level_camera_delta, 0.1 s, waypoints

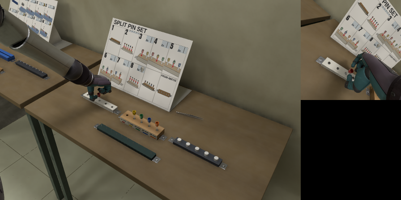R -211 687 918, 3 100 4, 59 -5 80, 14, tips 17 26 107, 17 68 107, 7 44 74, -10 40 66, -21 39 59. Base. Camera 725, 0 61 79, 100 0 0

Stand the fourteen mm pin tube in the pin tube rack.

R500500500500500500492t500505500i501493501m500500500r500500499l500500500 B500500500
